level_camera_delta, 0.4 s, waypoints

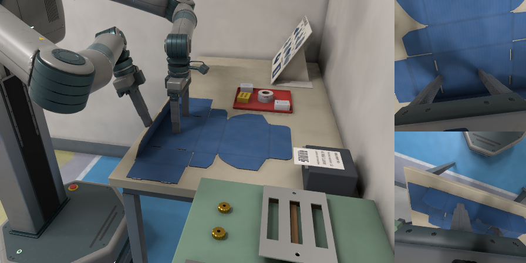R -157 471 882, 33 94 -7, 6 6 100, 0. L -60 518 976, 0 100 0, -21 0 -98, 112. Base. Camera 1313, 0 50 87, 100 1 0

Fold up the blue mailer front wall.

R471497506500500500501 L499505501501501500501 B500500500
